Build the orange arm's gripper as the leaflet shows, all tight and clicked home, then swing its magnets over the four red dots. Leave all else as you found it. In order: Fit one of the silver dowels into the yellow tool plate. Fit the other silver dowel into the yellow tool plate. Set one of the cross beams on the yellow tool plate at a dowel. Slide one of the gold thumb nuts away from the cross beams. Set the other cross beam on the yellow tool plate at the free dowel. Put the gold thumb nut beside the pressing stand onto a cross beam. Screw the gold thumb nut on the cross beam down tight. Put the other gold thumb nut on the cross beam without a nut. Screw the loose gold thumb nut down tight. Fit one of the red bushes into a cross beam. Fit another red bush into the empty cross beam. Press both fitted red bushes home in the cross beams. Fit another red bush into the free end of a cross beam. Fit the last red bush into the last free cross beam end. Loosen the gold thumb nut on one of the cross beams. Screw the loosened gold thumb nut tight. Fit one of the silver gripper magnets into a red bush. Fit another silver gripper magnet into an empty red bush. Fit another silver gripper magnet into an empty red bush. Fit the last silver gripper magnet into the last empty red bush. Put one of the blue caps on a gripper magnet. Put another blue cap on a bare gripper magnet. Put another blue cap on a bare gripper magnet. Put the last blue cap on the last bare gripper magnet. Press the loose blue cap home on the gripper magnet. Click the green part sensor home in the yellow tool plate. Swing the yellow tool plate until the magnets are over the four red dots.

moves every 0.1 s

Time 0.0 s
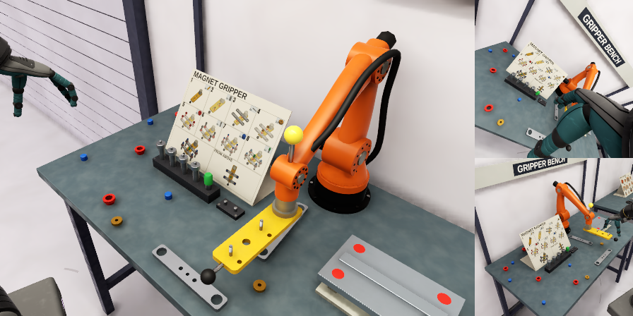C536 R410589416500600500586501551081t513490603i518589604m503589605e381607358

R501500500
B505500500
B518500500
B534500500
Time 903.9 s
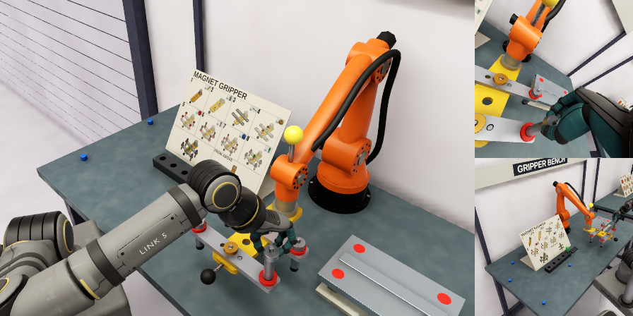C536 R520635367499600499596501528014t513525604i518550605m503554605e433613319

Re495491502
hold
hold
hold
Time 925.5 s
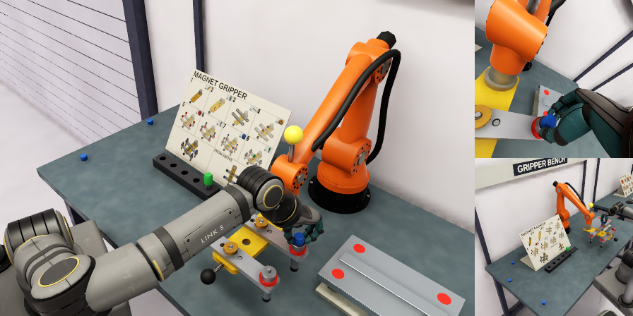C536 R537647385497600508596500529023t513520604i518556605m503555605e450614329

hold
hold
Ri500501500
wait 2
R500498500
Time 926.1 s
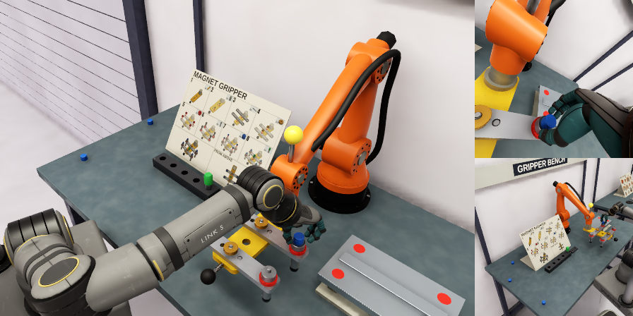C536 R537647385497600508596500529030t513518604i518560605m503561605e450614329

R500496500
R500494500
R500492500
R500491501498500500500
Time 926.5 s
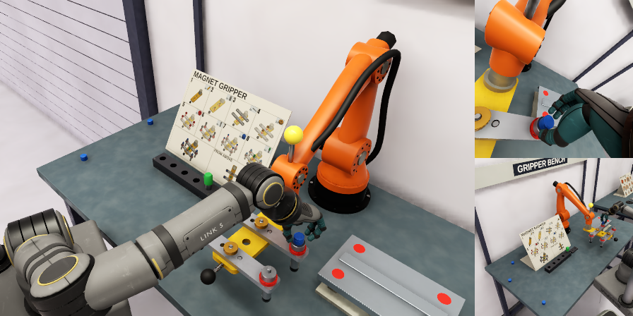C536 R537645385497600508596500529030t513518604i518560605m503561605e449614329

R500490501496500499500
R500491501494500499500
R500493501494500498500
R500495501494500499500
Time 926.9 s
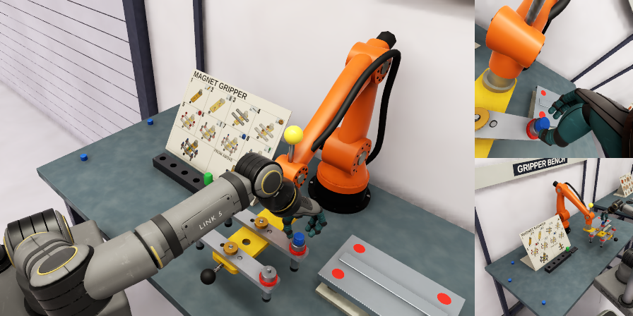C536 R537642385499600502596500529030t513518604i518560605m503561605e449611331

R499497501496500499500
hold
R500499500
hold
hold
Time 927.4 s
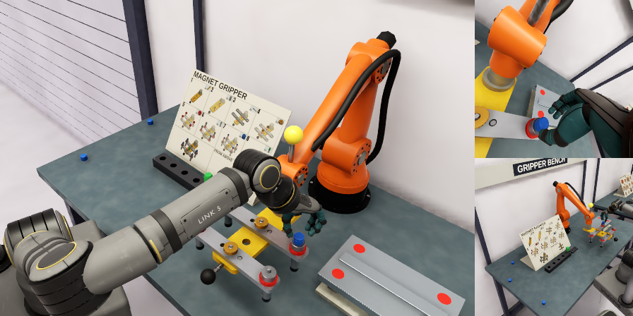C536 R537642385500600500596501528030t513518604i518560605m503561605e449610332

hold
Rt500505500i500496500m500495500
hold
Rt500505500m500495500
Rt500504500i500496500m500495500
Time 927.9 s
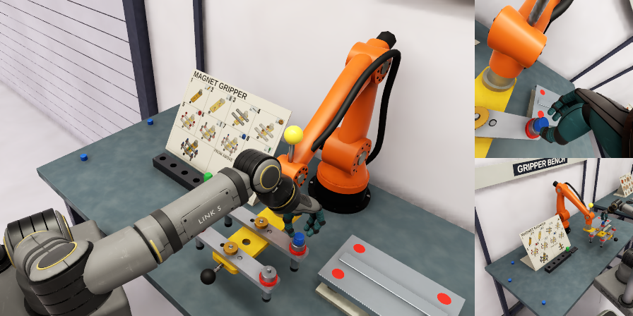C536 R537642385499600500596501528021t513522604i518557605m503556605e449610332

Rt500504500i500496500m500495500
Rt500504500m500495500
Rt500504500i500496500m500494500
Rt500504500i500496500m500494500
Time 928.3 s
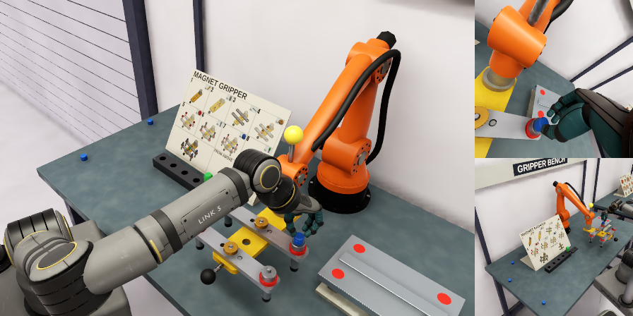C536 R537642385499600500596501528012t513527604i518553605m503550606e449610332

Rt500504500i500496500m500494500
Rt500504500i500496500m500494500
Rt500505500i500496500
Rt500505500i500496500
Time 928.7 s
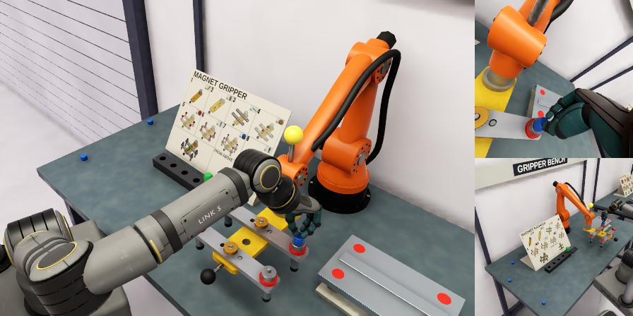C536 R537642385499600500596501528003t513531605i518549605m503544606e449610332

Rt500505500i500495500
Rt500504500i500495500
Rt500503499i500498500m500498499
Rt501513494i499492496m500495497
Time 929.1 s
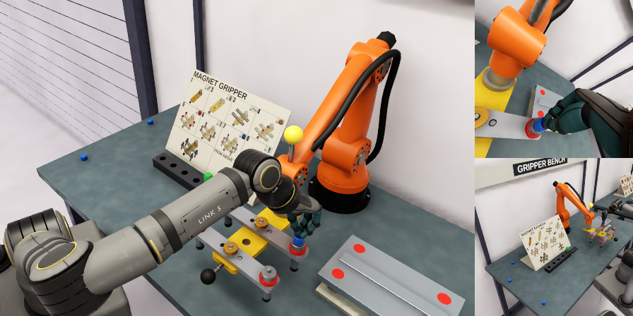C536 R537642385499600500596501528000t513535605i518544606m503542606e449610332

Rt502523489i498486493m501492496
Rt504531482i498480489m501489494
hold
Ri496484491
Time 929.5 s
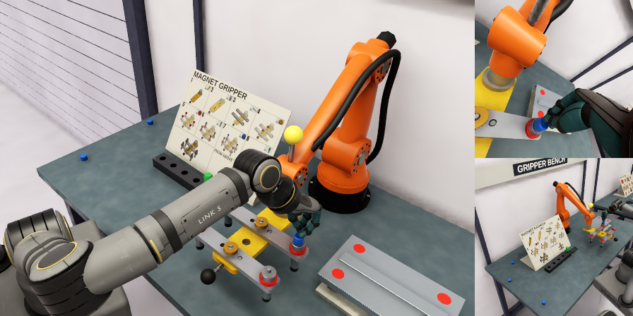C536 R537642385499600500596501528000t513543602i519540604m504540605e449610332

Rt505523485i497484491
R500501501
R500502501
R500503501
R500504501
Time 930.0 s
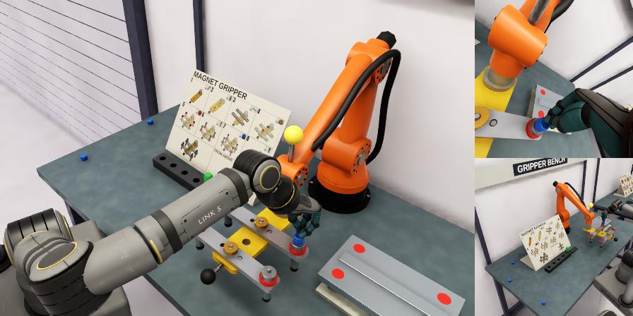C536 R537642385499600500596501528000t512544602i518540604m504540605e449610332

R500505501
R501505501
R501506501
R500508501m501491495
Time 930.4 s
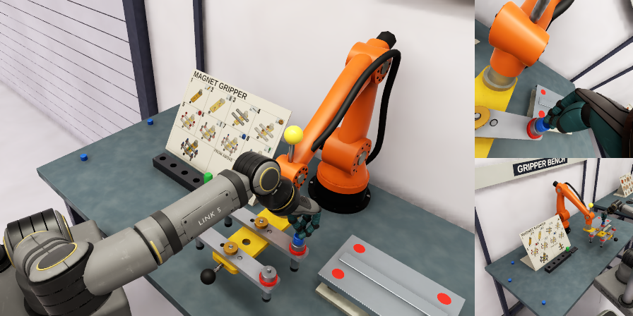C536 R537643386500600500596500528000t512543602i518539604m504539604e449610331

R500509501
R500511500
hold
R500512500
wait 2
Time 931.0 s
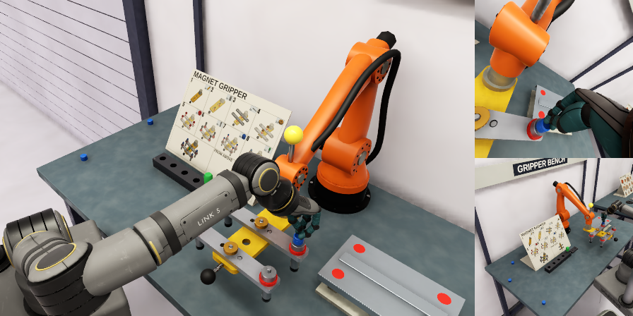C536 R537643386501600500596499528000t511545601i518538603m503538603e449610331

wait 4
R499513500
Rt505521487
R499514500i498486492
R499515500
hold
R500515500m501494497
hold
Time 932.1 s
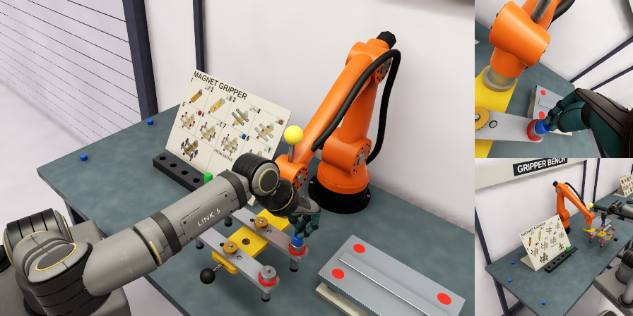C536 R537643386501600500596499528000t511547600i517537602m504535602e449610331

hold
Ri499489494
hold
hold
